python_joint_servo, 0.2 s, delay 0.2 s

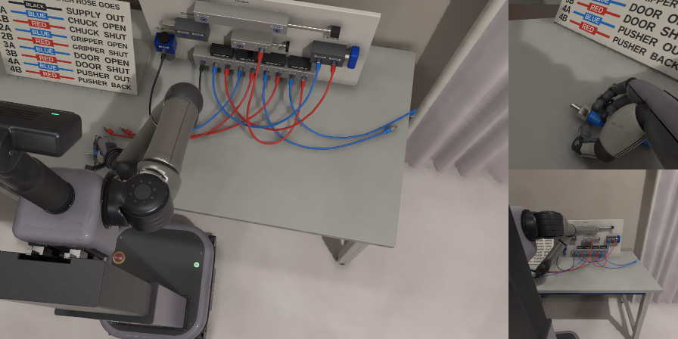R joints 78 10 35 114 -19 57 -8, 298 119 781, -13 60 -79, 98 21 0, 13, tips 14 22 91, 15 57 91, 6 36 61, -9 34 55. Torso joints 827. Base. Camera -178 -425 2281, 30 4 -95, 9 -100 -2
arm.servo_j([1.367, 0.170, 0.615, 1.996, -0.331, 0.990, -0.148])
arm.gripper.move(0.013)
arm.move_thumb(0.014, 0.022, 0.091)
arm.move_index(0.015, 0.057, 0.091)
arm.move_middle(0.006, 0.036, 0.061)
arm.move_ring(-0.009, 0.034, 0.055)
torso.move(0.827)
base.move(0.000, 0.000, 0.000)

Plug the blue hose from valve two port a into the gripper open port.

arm.servo_j([1.361, 0.169, 0.614, 1.987, -0.334, 0.986, -0.145])
arm.gripper.move(0.005)
arm.move_thumb(0.014, 0.027, 0.091)
arm.move_index(0.015, 0.052, 0.092)
arm.move_middle(0.005, 0.036, 0.062)
arm.move_ring(-0.008, 0.034, 0.056)
